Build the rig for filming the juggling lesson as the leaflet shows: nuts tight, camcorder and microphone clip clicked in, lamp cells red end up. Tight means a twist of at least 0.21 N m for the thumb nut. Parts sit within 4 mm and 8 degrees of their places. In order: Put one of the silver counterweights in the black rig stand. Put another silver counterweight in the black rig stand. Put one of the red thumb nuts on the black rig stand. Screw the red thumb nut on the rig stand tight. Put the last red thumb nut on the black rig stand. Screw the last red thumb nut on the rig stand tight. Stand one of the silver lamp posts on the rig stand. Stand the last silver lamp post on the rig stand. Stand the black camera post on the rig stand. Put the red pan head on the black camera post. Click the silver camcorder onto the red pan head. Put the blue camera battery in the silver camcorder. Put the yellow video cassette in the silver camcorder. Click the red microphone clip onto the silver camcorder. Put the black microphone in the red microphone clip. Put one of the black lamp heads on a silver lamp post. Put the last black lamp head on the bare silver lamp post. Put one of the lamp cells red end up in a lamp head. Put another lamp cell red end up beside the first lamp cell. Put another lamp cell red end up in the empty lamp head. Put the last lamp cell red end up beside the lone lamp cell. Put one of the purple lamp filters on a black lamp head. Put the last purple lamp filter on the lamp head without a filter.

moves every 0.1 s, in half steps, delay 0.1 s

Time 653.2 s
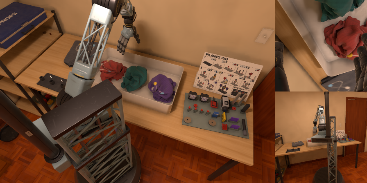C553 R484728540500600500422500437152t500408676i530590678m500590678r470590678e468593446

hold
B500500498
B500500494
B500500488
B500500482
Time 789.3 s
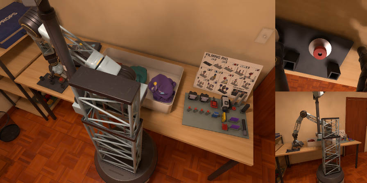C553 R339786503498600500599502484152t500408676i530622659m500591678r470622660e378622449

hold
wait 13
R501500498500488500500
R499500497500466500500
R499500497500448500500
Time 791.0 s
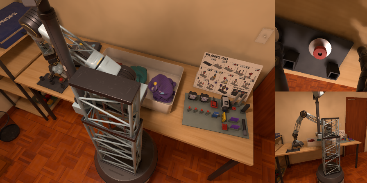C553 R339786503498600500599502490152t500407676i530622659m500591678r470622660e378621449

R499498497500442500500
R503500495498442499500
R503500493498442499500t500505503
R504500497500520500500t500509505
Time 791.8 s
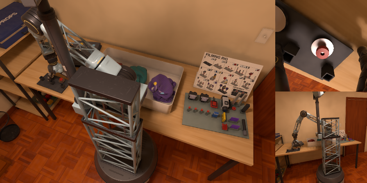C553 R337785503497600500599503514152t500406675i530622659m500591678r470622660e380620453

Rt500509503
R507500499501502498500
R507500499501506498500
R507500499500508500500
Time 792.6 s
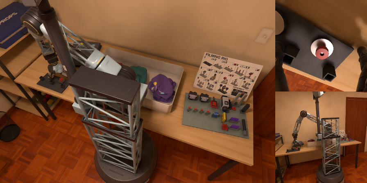C553 R337785503497600501600503507152t500409676i530622659m500591678r470622660e380620452

R504500500499508497500t500504502
R503500499501506498500
Rt500502501
R503500499
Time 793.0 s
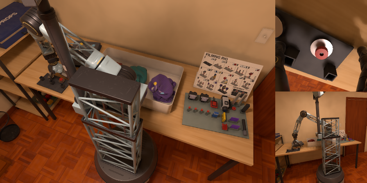C553 R338785503498600501600502502152t500411677i530622659m500591678r470622660e379621451

R503500499500500500500t500501500
Rt500501500
R500500500t500499500
hold
Rt500499500
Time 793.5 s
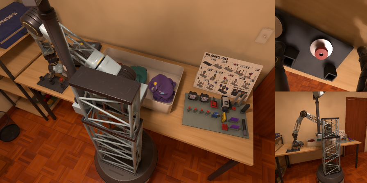C553 R338785503498600501600502501152t500409677i530622659m500591678r470622660e379621451

Rt500499500
Rt500499499
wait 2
Rt500499499
hold
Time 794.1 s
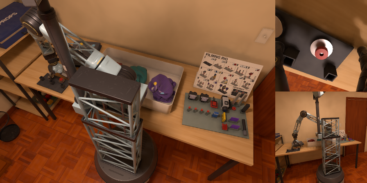C553 R338785503498600501600502501152t500408676i530622659m500591678r470622660e379621451

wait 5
R501494498
R502490496
R503488495
R503488495
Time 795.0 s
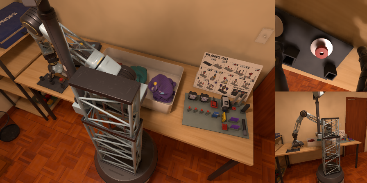C553 R338784503497600501600503502152t500408676i530622659m500591678r470622660e380620450

R502488496
R502488496
R501492498
hold
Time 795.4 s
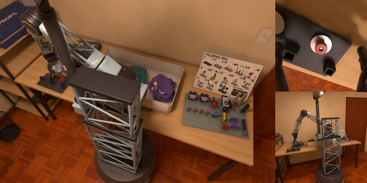C553 R338782502497600501600503501152t500408676i530622659m500591678r470622660e380618449

R500498500
hold
R501498498500496500500
R500500500500480500500
R500500500500462500500
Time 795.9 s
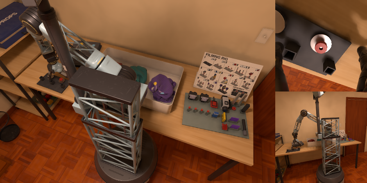C553 R338781502498600501600502502152t500408676i530622659m500591678r470622660e381618449

R502500501500452500500
R503500499500450500500
R504502497498448499500t500504502
R500500500500508500500t500505503
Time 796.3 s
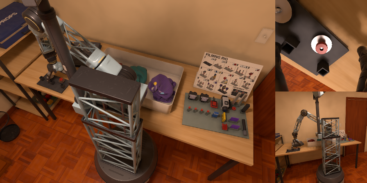C553 R338781502496600500595503532152t500403674i530622659m500591678r470622660e383616453

R499500502t500505503
Rt500507504
hold
hold
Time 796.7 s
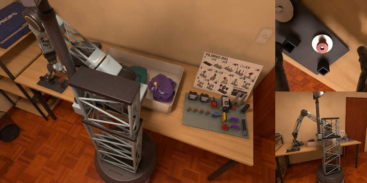C553 R337781502496600500596504528152t500406675i530622659m500591678r470622660e384616453

R501502498501504498500t500506502
R503504499501508498500
R503504499501508498500
R503502499502508496500
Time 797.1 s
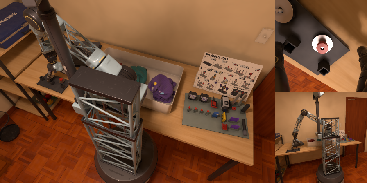C553 R337781502495600501596504526152t500407676i530622659m500591678r470622660e384616453

R502502501500510496500
R502502501499510497500
R504502502501508498500
R503502499501508498500
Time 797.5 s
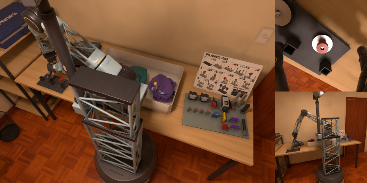C553 R337781502496600501598504520152t500408676i530622659m500591678r470622660e383617452

R502502496501508498500t500503501
R501502498501506498500
Rt500502501
hold
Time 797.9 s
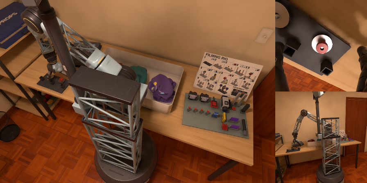C553 R338781502496600501599504515152t500409676i530622659m500591678r470622660e382617451

Rt500501501
R500500500500500500500
hold
hold
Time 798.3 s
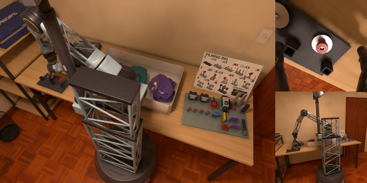C553 R338781502496600501599504514152t500408677i530622659m500591678r470622660e382617451

Rt500501500
hold
hold
Rt500500499
Rt500499500
Rt500499500
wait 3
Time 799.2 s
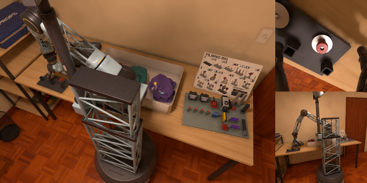C553 R338781502496600501599503515152t500407676i530622659m500591678r470622660e382617451

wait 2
R503494499
R503490499
R503488499
R503488499
R504486497
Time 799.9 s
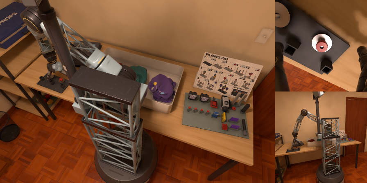C553 R338779502496600501599503515152t500407676i530622659m500591678r470622660e383616450

R504486497
R503492499
hold
hold
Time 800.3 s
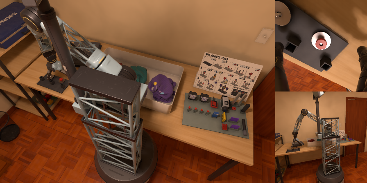C553 R338777502496600501599503515152t500407676i530622659m500591678r470622660e384614449

hold
R500498500500496500500
R500498500500476500500
R502500501500456500500
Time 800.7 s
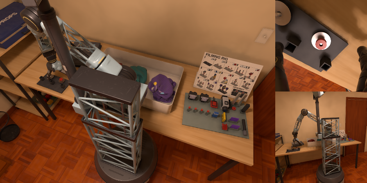C553 R338777502496600501598503517152t500407676i530622659m500591678r470622660e384614449

R502500501500444500500
R503500499500442500500
R501498498500442500500
R503500499500442500500
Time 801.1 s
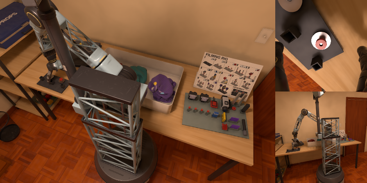C553 R339777502496600500584503554152t500407676i530622659m500591678r470622660e387613455

R500500500500442500500
R500500500498442499500
R500498500497446501500
R502498501499466502500
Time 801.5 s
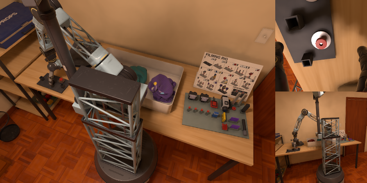C553 R338777502497600498555503584152t500407676i530622659m500591678r470622660e390613460

R502498501500488500500
hold
R500500500
R499500502
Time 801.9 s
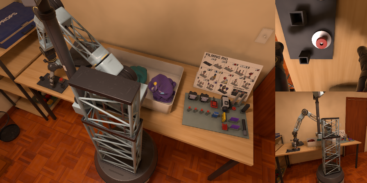C553 R339777502497600498546503589152t500407676i530622659m500591678r470622660e392612463

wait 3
R502500501
hold
hold
R500504500
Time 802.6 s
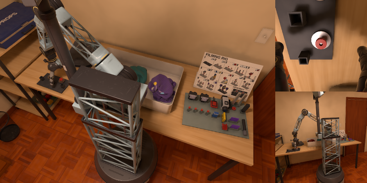C553 R338777502497600498546503589152t500407676i530622659m500591678r470622660e392613463

R500508500
R502512501
R502512501
R500512500
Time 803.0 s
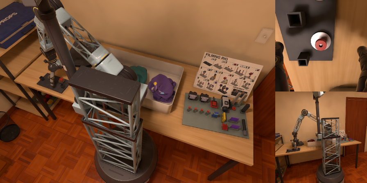C553 R339779502497600498546503589152t500407676i530622659m500591678r470622660e391614464

R498510499
R500510500
R503510499
R503512499
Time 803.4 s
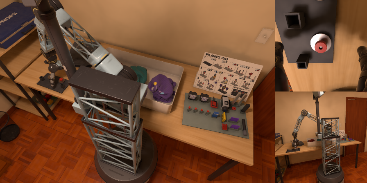C553 R338781502497600498546503589152t500407676i530622659m500591678r470622660e390615464

R502512501
R501512503
R502510501
R502506501
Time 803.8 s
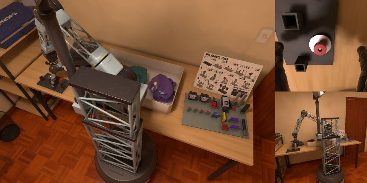C553 R339784503497600498546503589152t500407676i530622659m500591678r470622660e389617465

hold
hold
hold
Rt500502500i500503498m500498500r500503497
Rt500505500m500495500
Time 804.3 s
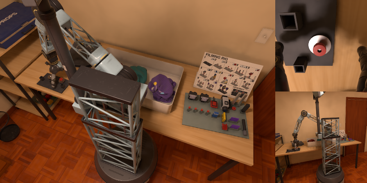C553 R339784503497600498546503589152t500407676i530622659m500591678r470622660e389618466

hold
Rt500504499m500496499
Rt500504500m500496500
Rt500504500m500496500
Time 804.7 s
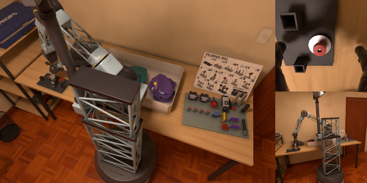C553 R339784503497600498546503589147t500413676i530624657m500584678r470621660e389618465

Rt500504500m500495500
hold
Rt500503500m500496500
Rt500503500m500496500
Rt500503500m500496500
Rt500503500m500496500
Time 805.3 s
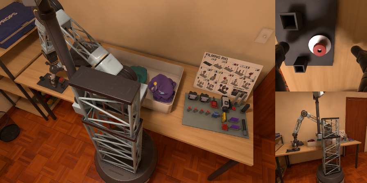C553 R339784503497600498546503589132t500420676i530625657m500576678r470621660e389618465

Rt500503500m500496500
Rt500503500m500496500
Rt500503500m500496500
Rt500503500m500496500
Rt500503500m500496500
